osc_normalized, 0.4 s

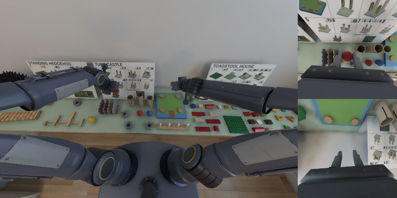R 495 -173 217, 73 16 -66, -20 98 2, 34. L 448 212 207, 42 -4 -91, -10 -99 0, 32. Base. Head 0 54. Camera 44 -3 683, 58 0 -81, 0 -100 0

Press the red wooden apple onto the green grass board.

[-0.001, 0.002, 0.001, 0.000, 0.000, 0.000, 0.38, -0.001, 0.002, 0.000, 0.000, 0.000, 0.000, 1.00, 0.058, 0.662, 0.030, 0.000, 0.000]
